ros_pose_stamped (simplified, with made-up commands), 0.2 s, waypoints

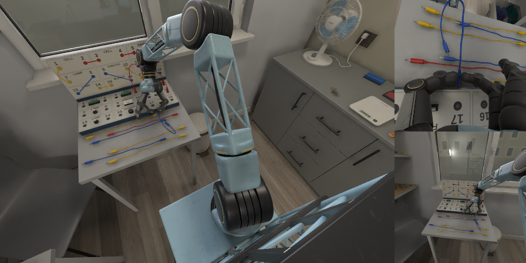R 665 90 40, -57 20 -80, 5 98 21, 4, tips 0 -16 158, 30 94 176, 0 11 161, -30 95 176. Base. Camera 7 170 692, 53 -27 -80, -46 -89 0
pose: {position: {x: 0.6654, y: 0.0898, z: 0.0404}, orientation: {x: 0.009, y: -0.948, z: -0.106, w: 0.300}}
gripper: {position: 0.0040}
thumb: {thumb_x: 0.0000, thumb_y: -0.0164, thumb_z: 0.1582}
index: {index_x: 0.0303, index_y: 0.0940, index_z: 0.1760}
middle: {middle_x: 0.0000, middle_y: 0.0108, middle_z: 0.1610}
ring: {ring_x: -0.0303, ring_y: 0.0951, ring_z: 0.1764}
base: {forward: 0.0000, left: 0.0000, turn_left: 0.000}

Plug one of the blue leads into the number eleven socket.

pose: {position: {x: 0.6733, y: 0.0906, z: 0.0498}, orientation: {x: 0.002, y: -0.960, z: -0.099, w: 0.262}}
gripper: {position: 0.0000}
thumb: {thumb_x: 0.0000, thumb_y: -0.0079, thumb_z: 0.1535}
index: {index_x: 0.0303, index_y: 0.0941, index_z: 0.1759}
middle: {middle_x: 0.0000, middle_y: -0.0005, middle_z: 0.1544}
ring: {ring_x: -0.0303, ring_y: 0.0947, ring_z: 0.1765}
base: {forward: 0.0001, left: 0.0000, turn_left: 0.000}
